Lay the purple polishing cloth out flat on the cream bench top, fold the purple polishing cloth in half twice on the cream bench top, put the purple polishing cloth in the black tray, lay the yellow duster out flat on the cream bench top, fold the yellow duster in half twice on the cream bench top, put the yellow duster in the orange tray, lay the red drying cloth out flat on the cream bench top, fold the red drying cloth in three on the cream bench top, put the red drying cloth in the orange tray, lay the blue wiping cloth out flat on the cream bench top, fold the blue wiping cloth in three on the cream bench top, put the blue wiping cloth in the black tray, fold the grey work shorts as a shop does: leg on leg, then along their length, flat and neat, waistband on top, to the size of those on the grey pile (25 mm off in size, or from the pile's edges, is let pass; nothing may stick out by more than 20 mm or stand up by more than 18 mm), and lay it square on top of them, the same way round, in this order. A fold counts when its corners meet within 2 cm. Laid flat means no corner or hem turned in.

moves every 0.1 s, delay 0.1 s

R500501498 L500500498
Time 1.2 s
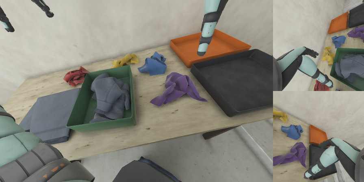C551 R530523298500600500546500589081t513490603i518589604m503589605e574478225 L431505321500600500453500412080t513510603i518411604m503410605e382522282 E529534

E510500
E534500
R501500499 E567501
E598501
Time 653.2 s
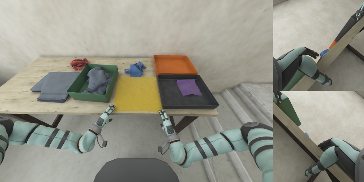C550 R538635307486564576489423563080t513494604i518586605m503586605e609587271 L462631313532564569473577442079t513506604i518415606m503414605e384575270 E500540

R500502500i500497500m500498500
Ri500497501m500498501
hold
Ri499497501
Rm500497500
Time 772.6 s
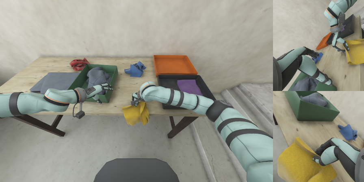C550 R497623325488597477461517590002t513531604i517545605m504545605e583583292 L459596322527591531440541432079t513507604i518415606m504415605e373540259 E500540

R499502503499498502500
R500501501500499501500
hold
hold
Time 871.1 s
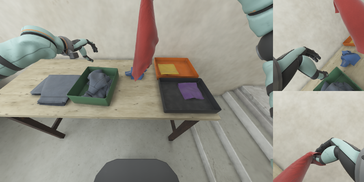C550 R513498368485581557494442581000t513535603i518545605m503544604e578517297 L445557358524590537479542412044t513489605i518432605m504432605e378544270 E500540

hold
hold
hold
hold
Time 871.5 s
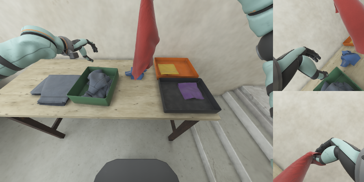C550 R513498368485581557494442581000t513535603i518545605m503544604e578517297 L445557358524590537479542412044t513489605i518432605m504432605e378544270 E500540

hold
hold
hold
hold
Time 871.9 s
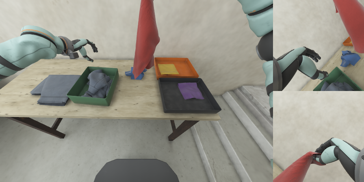C550 R513498368485581557494442581000t513535603i518545605m503544604e578517297 L445557358524590537479542412044t513489605i518432605m504432605e378544270 E500540

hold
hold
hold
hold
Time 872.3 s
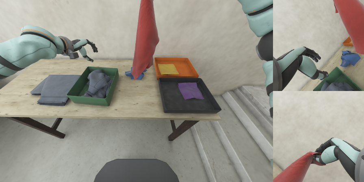C550 R513498368485581557494442581000t513535603i518545605m503544604e578517297 L445557358524590537479542412044t513489605i518432605m504432605e378544270 E500540

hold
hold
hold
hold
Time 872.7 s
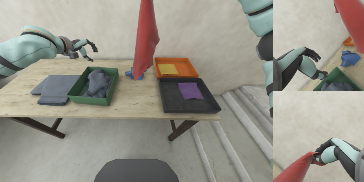C550 R513498368485581557494442581000t513535603i518545605m503544604e578517297 L445557358524590537479542412044t513489605i518432605m504432605e378544270 E500540

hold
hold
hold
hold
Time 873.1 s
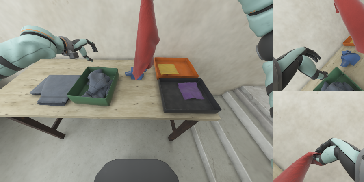C550 R513498368485581557494442581000t513535603i518545605m503544604e578517297 L445557358524590537479542412044t513489605i518432605m504432605e378544270 E500540

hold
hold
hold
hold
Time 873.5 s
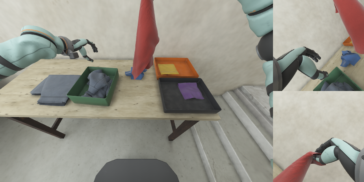C550 R513498368485581557494442581000t513535603i518545605m503544604e578517297 L445557358524590537479542412044t513489605i518432605m504432605e378544270 E500540

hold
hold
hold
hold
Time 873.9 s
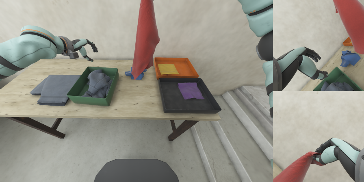C550 R513498368485581557494442581000t513535603i518545605m503544604e578517297 L445557358524590537479542412044t513489605i518432605m504432605e378544270 E500540

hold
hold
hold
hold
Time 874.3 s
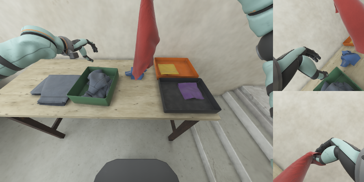C550 R513498368485581557494442581000t513535603i518545605m503544604e578517297 L445557358524590537479542412044t513489605i518432605m504432605e378544270 E500540

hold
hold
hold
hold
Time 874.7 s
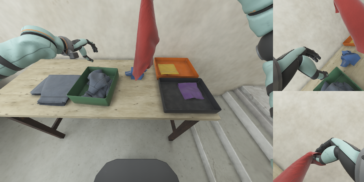C550 R513498368485581557494442581000t513535603i518545605m503544604e578517297 L445557358524590537479542412044t513489605i518432605m504432605e378544270 E500540

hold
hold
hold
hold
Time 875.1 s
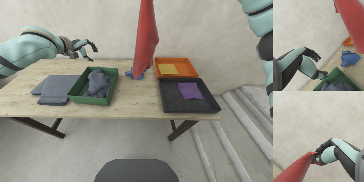C550 R513498368485581557494442581000t513535603i518545605m503544604e578517297 L445557358524590537479542412044t513489605i518432605m504432605e378544270 E500540

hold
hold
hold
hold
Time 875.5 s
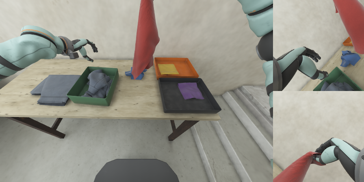C550 R513498368485581557494442581000t513535603i518545605m503544604e578517297 L445557358524590537479542412044t513489605i518432605m504432605e378544270 E500540

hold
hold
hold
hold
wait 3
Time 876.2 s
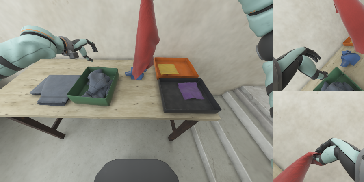C550 R513498368485581557494442581000t513535603i518545605m503544604e578517297 L445557358524590537479542412044t513489605i518432605m504432605e378544270 E500540

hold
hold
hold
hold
R502501497500497500500 L503500499499500498500
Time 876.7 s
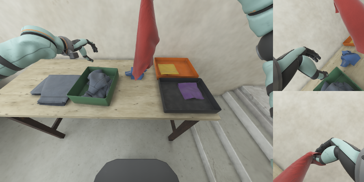C550 R513498368485581557494442581000t513535603i518545605m503544604e578517297 L445557358524590537479542412044t513489605i518432605m504432605e378544270 E500540

R503502495500493499500 L505500499497501495500
R504503493500489499500 L508501499496502493500
R505503492499486499500 L510501499495502491500
R506503492499485499500 L510501499494502491500
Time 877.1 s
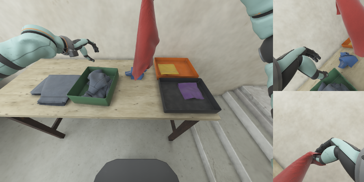C550 R513498366480581555486442580000t513535603i518545605m503544604e581519296 L447557358530589533480540411044t513489605i518432605m504432605e379545271 E500540

R505504492499485499500i499494498 L509500498494502491500
R504503491500484499500 L509500498495502490500
R504503491500484499500m501498500 L509501499495502490500
R505504491499485499500 L510501499494503490500
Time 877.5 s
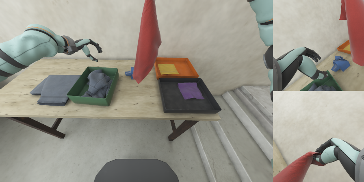C550 R515500363470582549466443575000t513535603i517545605m503544604e587523295 L452557357544586524483535408044t513489605i518432605m504432605e379546272 E500540

R505504492499485499500 L510501499494503490500
R505504492499485499500t501508497i500493497m500498499 L510501498494502490500
R505504492499485499500 L509501499494502490500
R504503492500484499500 L509502499495502490500
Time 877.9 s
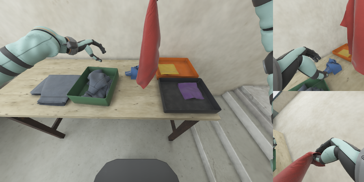C550 R517501359461583540449445566000t513535603i517545605m504544604e591527295 L456557357558580515484528405044t513489605i518432605m504432605e381548274 E500540

R504504492500484499500 L510503499495502490500
R504505492500485498500i499494498 L511503499494503490500
R505506492500485498500 L512504499493503490500
R505505491500485498500 L513505499493503490500
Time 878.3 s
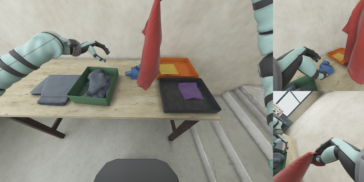C550 R518503356455584530433446551000t513535603i518545605m503544604e591531296 L461558357570571505485522404044t513489605i518432605m504432605e382552276 E500540

R505505491500485498500 L513505499493503490500
R505506491500485498500 L513504500493503489500
R505506491500485498500 L513504500494504489500
R504506491500485498500 L513505499494504490500
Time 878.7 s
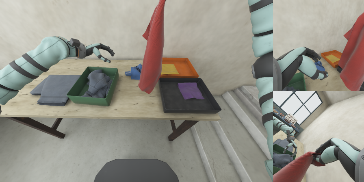C550 R520505352451585519422448534000t513535603i518544605m503544604e589533297 L467559357580559494483514402044t513489605i518432605m504432605e385557279 E500540

R504506491500485498500 L513505499493503490500
R504506491500485498500 L513506499493503489500
R504506491500485497500 L512506499494503489500
R503505491501485497500 L513505500494503490500
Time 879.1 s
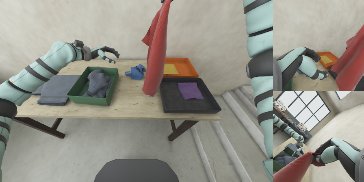C550 R522507348451587508415450514000t513535603i518544605m503544604e587533298 L473561357588544484479507402044t513489605i518432605m504432605e390564282 E500540

R503505491501485498500 L513505500493503490500
R503504492500488498500e487497504 L511504499494503492500
R503503495500492499500 L508503499496502494500
R502502497500496499500 L504502499
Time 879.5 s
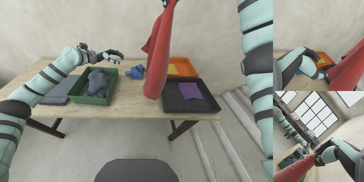C550 R523509345453588498412453495000t513535603i518544605m503544604e582531299 L479562357593529476475501403044t513489605i518432605m504432605e394570284 E500540

L502501498500500499500
hold
hold
hold
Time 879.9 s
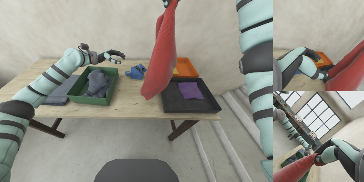C550 R524509344454589497412454492000t513535603i518544605m503544604e581531300 L480562356593526475474500403044t513489605i518432605m504432605e395571284 E500540

hold
hold
L500500499
hold
